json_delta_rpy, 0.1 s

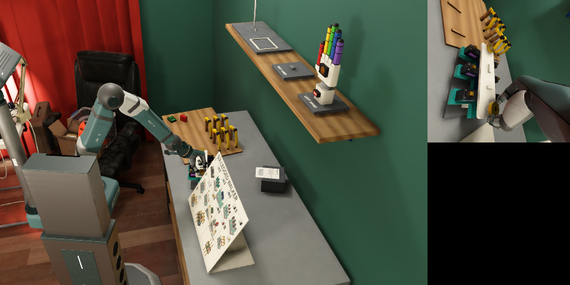R 296 -452 115, -21 -29 -93, 80 -60 1, 13, tips 14 27 124, 15 65 126, 7 44 63. Base. Camera -1068 -619 1258, 81 7 -58, 8 -100 0

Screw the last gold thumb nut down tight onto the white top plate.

{"arm": {"position": {"x": -0.4, "y": -0.3, "z": 0.6}, "rotation": {"roll": 1.7, "pitch": -1.4, "yaw": -3.1}, "grip": 0.00}}
